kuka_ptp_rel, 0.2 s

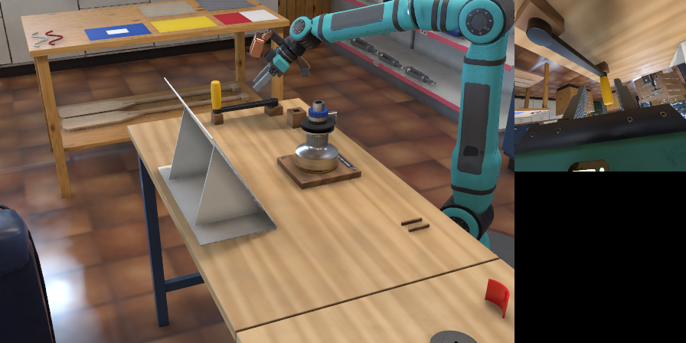R joints 44 -2 110 38 42 -58, 615 -410 951, 68 -9 -73, 13 99 0, 50. Camera 884 1492 1648, -12 -88 -47, -99 15 -2

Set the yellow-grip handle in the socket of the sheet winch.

PTP_REL {A1 3.53, A2 3.78, A3 -1.79, A4 9.12, A5 6.85, A6 -16.86}
